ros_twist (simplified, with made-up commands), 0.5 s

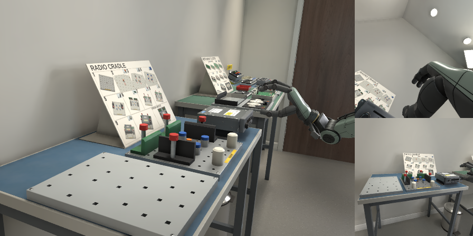R 376 -382 970, 82 -55 -14, 12 -8 99, 66, tips 20 14 149, 27 99 150, 6 99 150, -16 99 146. Base. Camera 892 618 1157, -18 -95 -24, -98 17 5

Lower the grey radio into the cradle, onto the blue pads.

twist: {linear: {x: 0.000, y: 0.001, z: -0.083}, angular: {x: 0.00, y: 0.00, z: 0.00}}
gripper: {position: 0.066}
thumb: {thumb_x: 0.000, thumb_y: 0.000, thumb_z: 0.000}
index: {index_x: 0.000, index_y: 0.000, index_z: 0.000}
middle: {middle_x: 0.000, middle_y: 0.000, middle_z: 0.000}
ring: {ring_x: 0.000, ring_y: 0.000, ring_z: 0.000}
cmd_vel: {linear: {x: 0.000, y: 0.000}, angular: {z: 0.000}}
